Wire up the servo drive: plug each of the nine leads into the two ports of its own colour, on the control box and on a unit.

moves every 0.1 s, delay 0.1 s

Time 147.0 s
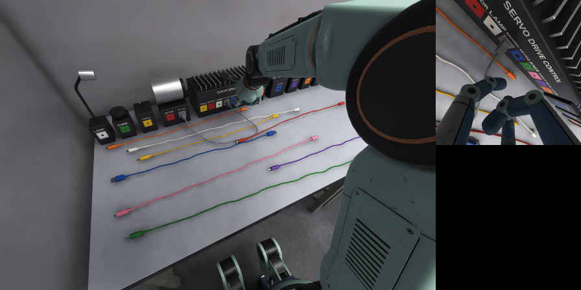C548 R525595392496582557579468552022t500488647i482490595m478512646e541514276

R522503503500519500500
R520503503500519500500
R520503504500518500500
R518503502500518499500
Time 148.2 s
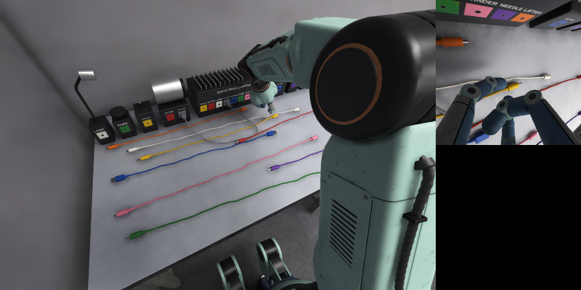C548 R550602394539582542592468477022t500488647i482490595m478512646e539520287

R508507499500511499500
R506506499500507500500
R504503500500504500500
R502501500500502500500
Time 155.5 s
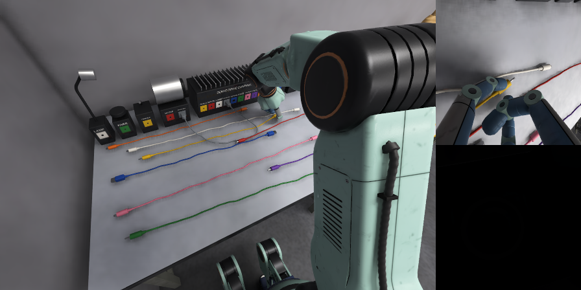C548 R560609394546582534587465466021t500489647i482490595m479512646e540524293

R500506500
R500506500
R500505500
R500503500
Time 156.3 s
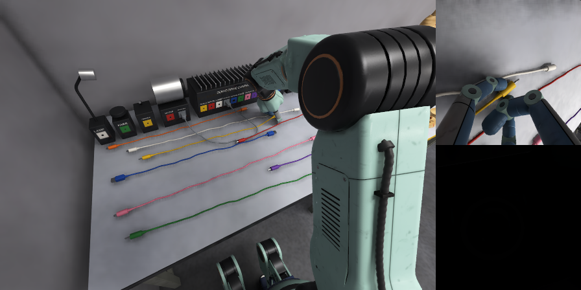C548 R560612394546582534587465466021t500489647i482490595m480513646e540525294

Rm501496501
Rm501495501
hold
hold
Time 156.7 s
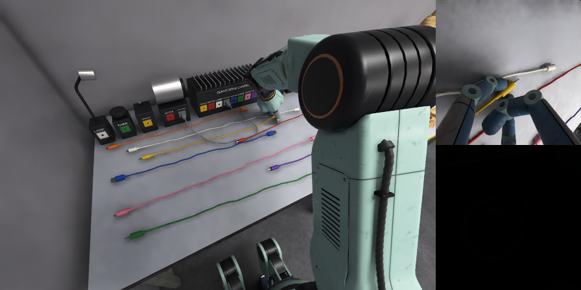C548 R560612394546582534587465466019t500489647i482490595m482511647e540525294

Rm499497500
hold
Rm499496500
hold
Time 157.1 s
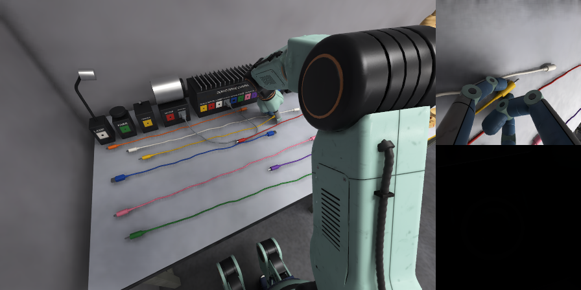C548 R560612394546582534587465466018t500489647i482490595m483510647e540525294

Rm500496501
hold
hold
hold
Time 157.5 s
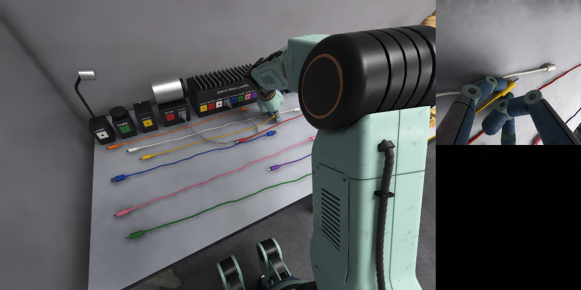C548 R565610391546582534587465467018t500489647i482490595m484509647e545523292

R500502501m498497500
R500500501
R501497501
R500490501m499496500
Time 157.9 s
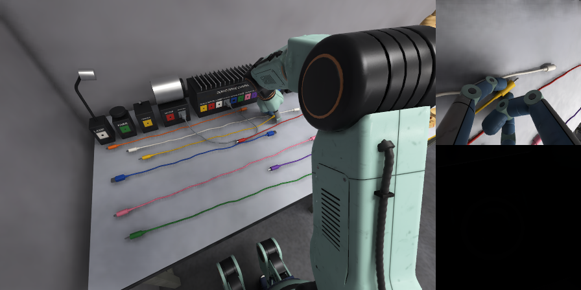C548 R560612394546582534587465466018t500489647i482490595m483508647e540525294

R499483500500499500500m501498500
R496480497500496500500m503498500
R492481495501490500500
R488483493501486501500m503497499
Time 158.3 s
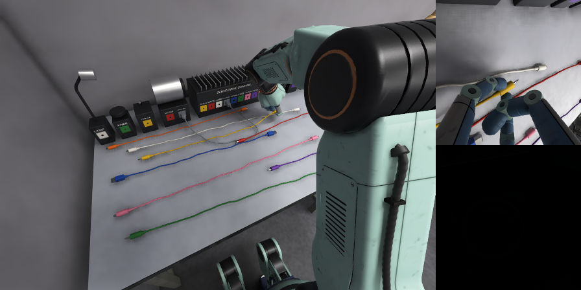C548 R559605394545582536589465470018t500489647i482490595m482507648e540523291

R485485492501485501500
R483487491501484501500
R480490490500484501500
R478492490500485501500
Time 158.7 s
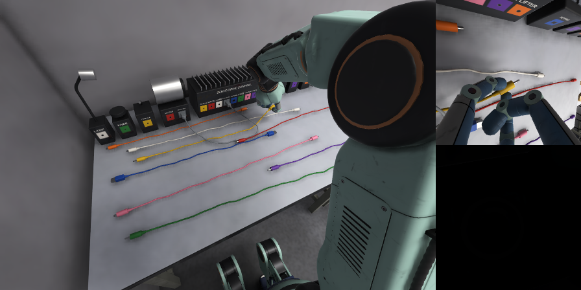C548 R552599390534582547594466491018t500488647i482490595m482506648e541517282

R479494491501485502500
R479494492501485502500
R478495492500485501500
R476497492499485500500
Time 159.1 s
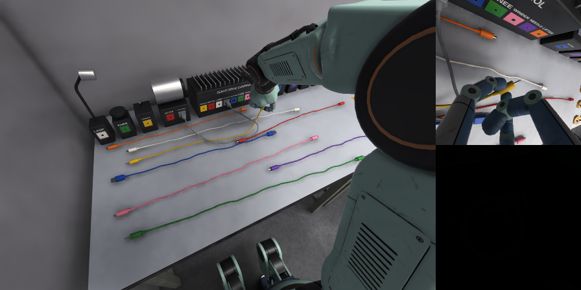C548 R542596387521582554594468512018t500488647i482490595m483506648e541513273

R474498491499484500500
R472498490500484500500
R471498490500485501500
R469498490500485501500
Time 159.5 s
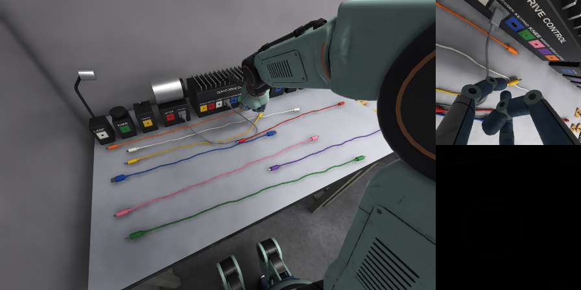C548 R530595383508582557588467534016t500489647i482490595m485504647e542511268

R469498489500484500500
R469499489499484500500
R470499492499485501500
R469501495500486501500
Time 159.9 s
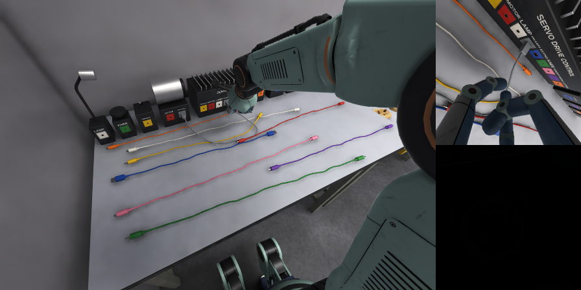C548 R516594378495582557578467554016t500489647i482490595m485504647e542510265

R468504497500487501500
R469508501500488501500
R470511504500488500500
R472513506500489500500
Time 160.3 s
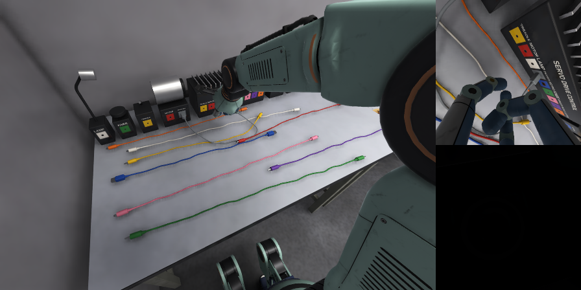C548 R502596378483582555566468568016t500489647i482490595m485504647e541511267

R473513509501489501500
R477511511501492501500
R483509512500496500500
R489506511
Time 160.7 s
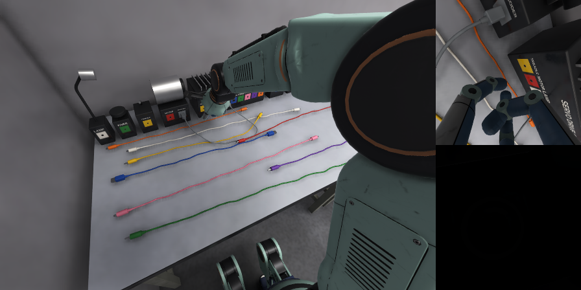C548 R491601382476581553556467576016t500489647i482490595m485504647e538514275

R494503508
R497501505
hold
hold
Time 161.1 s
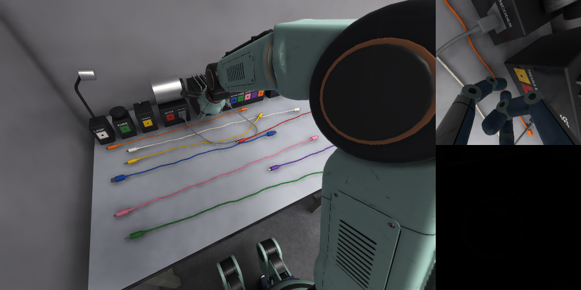C548 R488603385476582553556467576016t500489647i482490595m485504647e536517279

hold
hold
Rm499505500
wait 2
Rm498503500
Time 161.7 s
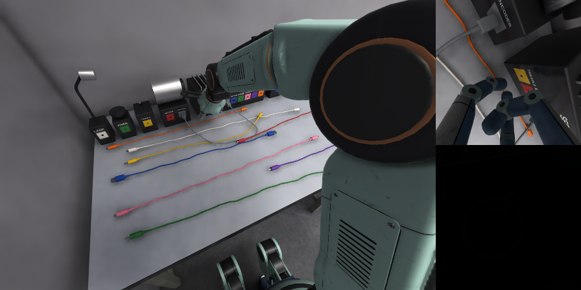C548 R488603385476581553556467576017t500489647i482490595m485507647e536517279

Rm497502500
hold
Rm497502499
Rm497502499
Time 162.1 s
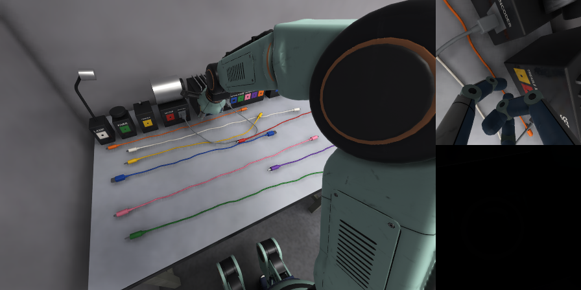C548 R488603385476581553556467576019t500489647i482490595m482510647e536517279

Rm497502500
hold
hold
R503498500500501500500
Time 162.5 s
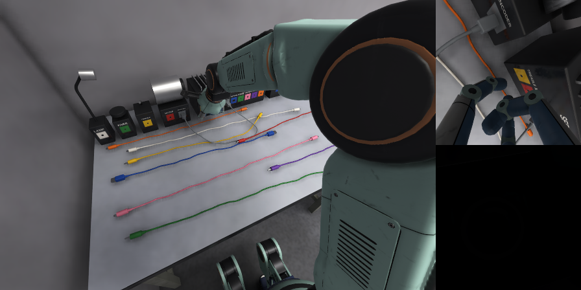C548 R488603385476581553556467576022t500489647i482490595m479512647e536517279

R507495501500503500500
R513490501500506500500
R519485501499508500500
R525486501499511500500
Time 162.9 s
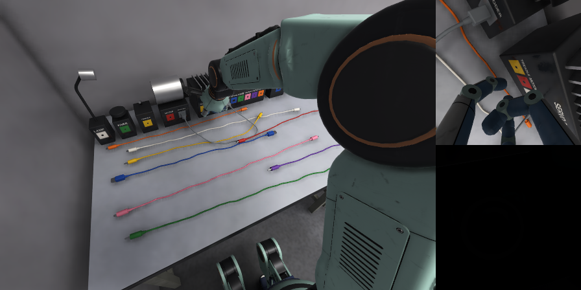C548 R493600385479582554561468573022t500489647i482490595m479512647e537516278

R529490502500514500500
R529495504500515500500
R527498505500515500500
R526500507500516499500
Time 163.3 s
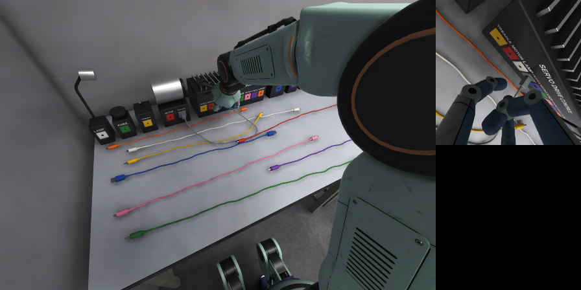C548 R505596387490582557574469559022t500489647i482490595m479512647e539514275

R526501507500516499500
R526501505500515500500
R526501503500515500500
R525502503500515499500
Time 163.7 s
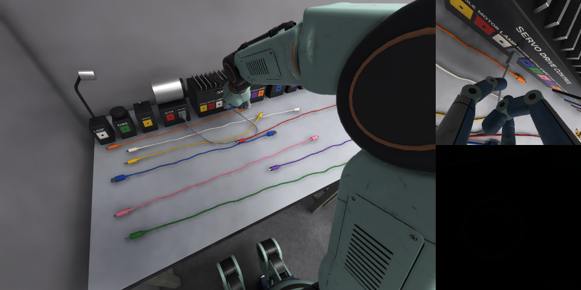C548 R517596389503582557586469540022t500489647i482490595m479512647e539514275

R524503504500515499500
R526504504500516500500
R526506503500515500500
R525511501500515499500
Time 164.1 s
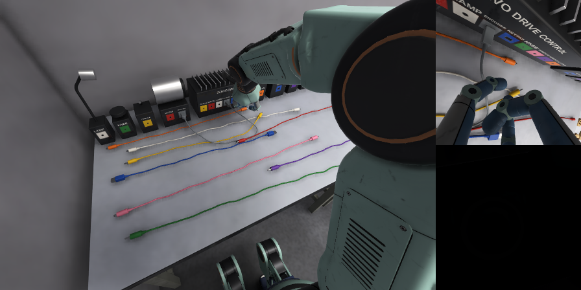C548 R529598390516582555593469519022t500489647i482490595m479512647e539515277

R523515500500514499500
R520515500500512500500
R515512499500509500500
R510509498500507499500
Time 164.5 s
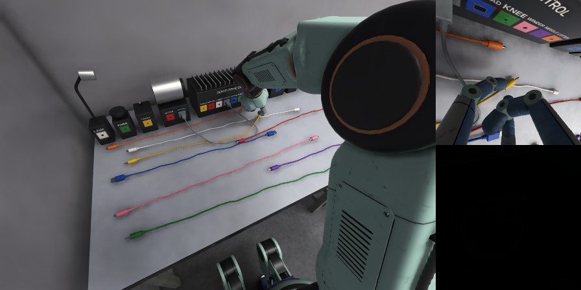C548 R539604390527582550595469501022t500489647i482490595m479512647e539517281

R506505499500504499500
R502503500
hold
hold
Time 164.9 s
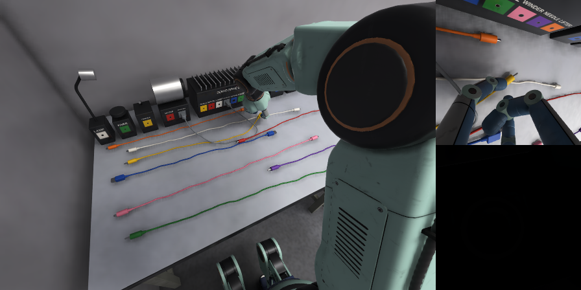C548 R541606390530582549595468496022t500489647i482490595m479512647e539517282

hold
R501499501
R502500503
R503502504499500499500
R504505505499499498500
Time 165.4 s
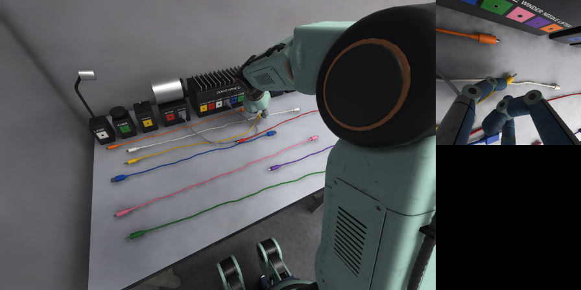C548 R541606391530582549595468497022t500489647i482490595m479512647e539518283

R504508505499499498500
R503510505499499498500
R502510504
R501508502
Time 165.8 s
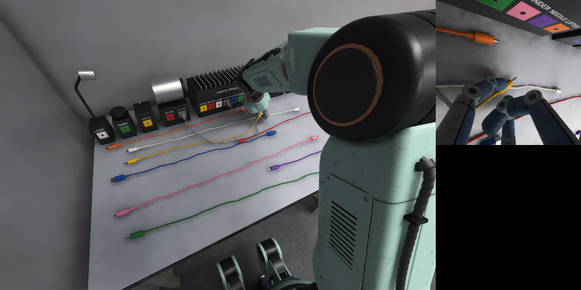C548 R543609393532582548594465498022t500489647i482490595m479512647e538520286

R500506500
R499504500
R500502500
hold
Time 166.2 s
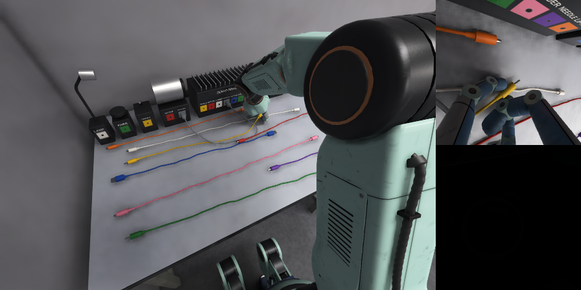C548 R543612393532582548594465498022t500489647i482490595m479512647e538520287

R500500500
hold
Rm505497501
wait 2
Rm505497501
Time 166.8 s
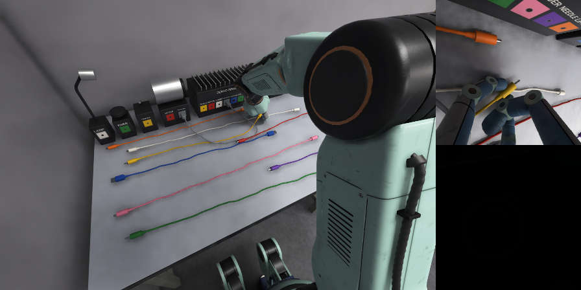C548 R543612393532582548594465498020t500489647i482490595m482511648e538520287

hold
Rm504497500
Rm505495500
Rm505495499
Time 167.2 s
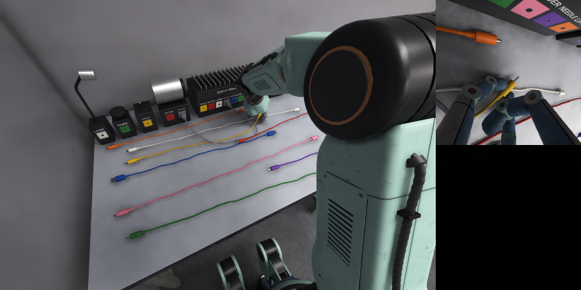C548 R543612393532582548594465498018t500488647i482490595m485510649e538520287

hold
Rt500502499m503496498
Rm502496499
hold
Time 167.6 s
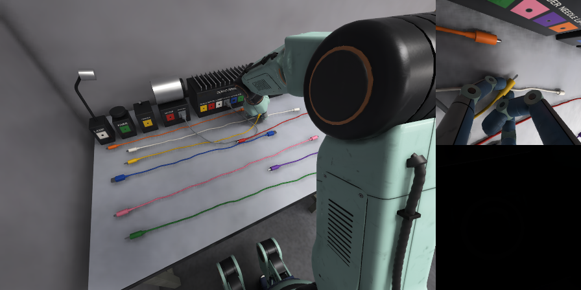C548 R543612393532582548594465498017t500487647i482490595m486509650e538520287

hold
R501499500
R501498500
R500495500
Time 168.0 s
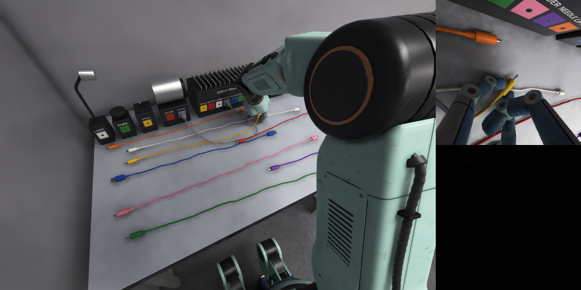C548 R543611393532582548594465498017t500488647i482490595m486509650e538520287

R499493500
R500492500
R500492500
R500493500
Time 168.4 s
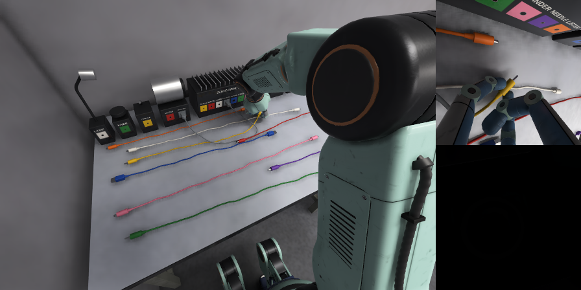C548 R543609393532582548594465498018t500488647i482490595m485508650e538520286

R500495500
hold
R500499500
hold
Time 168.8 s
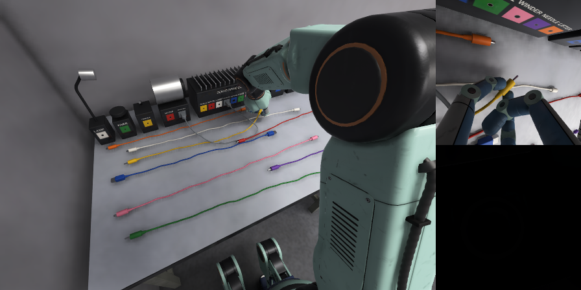C548 R543607393532582548594465498018t500488647i482490595m485508650e539519286

hold
R499498500500498500500
R496496500500496500500
R491493498500494500500
R486490495500491499500
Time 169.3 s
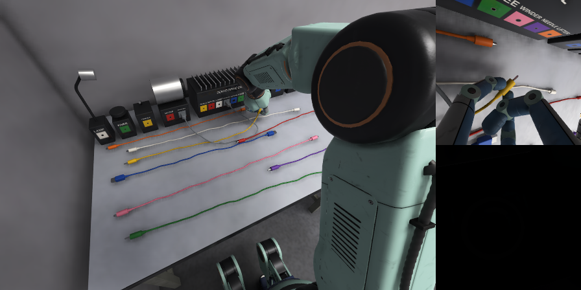C548 R542605393530582549594465502018t500488647i482490595m485508650e539519285

R482489493500488499500
R478489493499486500500
R476493493499485500500
R475498493500485500500
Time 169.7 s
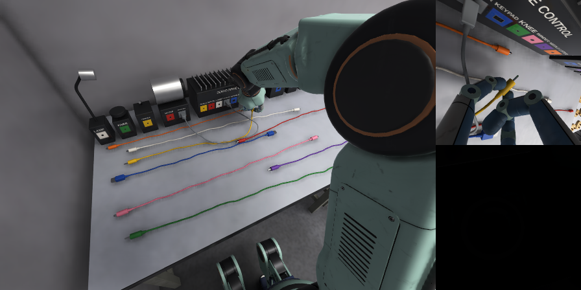C548 R533601390521582554591464520018t500488647i482490595m485508650e539516280

R473500493500485500500
R471499493500485500500
R469500494500485500500
R468500495499486500500
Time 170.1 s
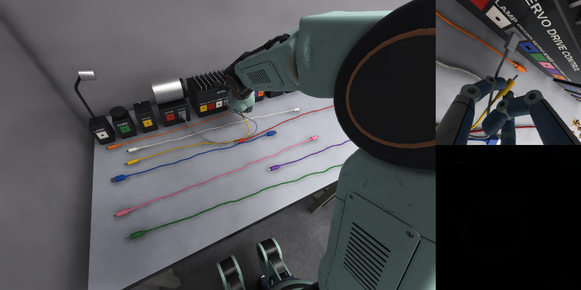C548 R520600387509582557584463540017t500488647i482490595m485508650e539515276

R468501495499486499500
R467502495500486500500
R467502495500487500500
R468502495500489500500
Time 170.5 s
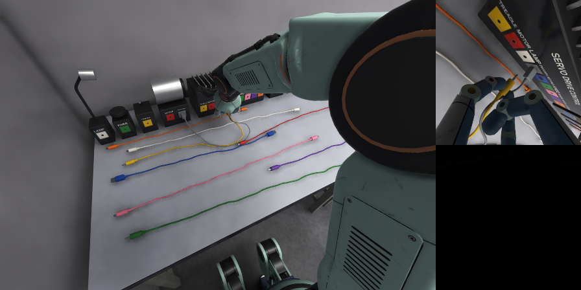C548 R505601385497582557573462557018t500488647i482490595m485509650e538515276

R469503495500492500500
R470504495499493501500
R476504499499494501500
R483503503500495500500
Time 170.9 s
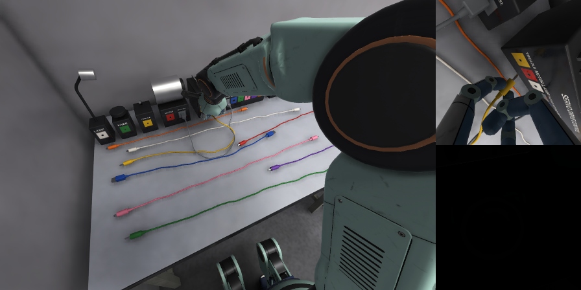C548 R492602383490582556565463566017t500488647i482490595m485509650e535516277

R490502504
R496501504500499501500
R499500503
hold
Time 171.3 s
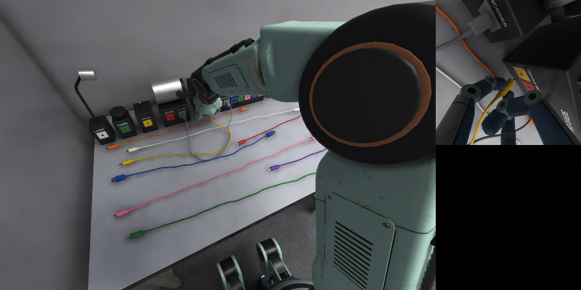C548 R488603385488582556563463568017t500488647i482490595m485509650e533517280

hold
hold
hold
hold
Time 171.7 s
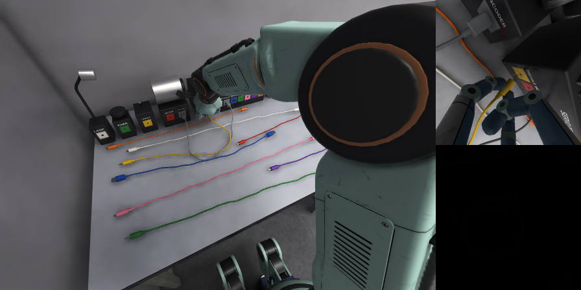C548 R488603385488582556563463568017t500488647i482490595m485509650e533517280

hold
hold
R500499502498503499500
R500497503496505498500
R499498503497504498500
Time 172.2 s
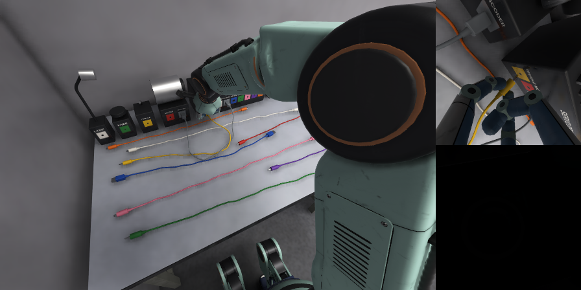C548 R488603386489583555564464567017t500488647i482490595m485509650e533518281

R499499502
hold
hold
R499500500
hold
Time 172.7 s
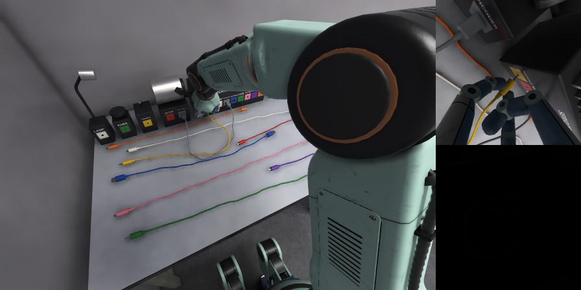C548 R488602386493584553566464566017t500488647i482490595m485508650e532519282

R499500501
hold
R499500502
R499499503
